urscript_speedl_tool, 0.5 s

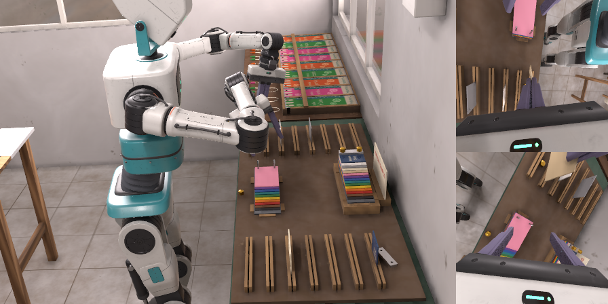R 64 882 1752, 32 92 21, 87 -37 31, 100. L 52 851 1943, -23 96 -13, -95 -25 -21, 2. Base. Camera 1039, -3 46 89, 100 7 0

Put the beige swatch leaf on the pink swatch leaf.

speedl(in_tool([0.025, 0.032, -0.056, -0.45, 0.21, -0.51]), a=5) # right
rq_move(56) # right
speedl(in_tool([0.153, -0.032, -0.008, -0.46, 0.21, -0.51]), a=5) # left
rq_move(255) # left
set_base([0.000, 0.000, 0.000])
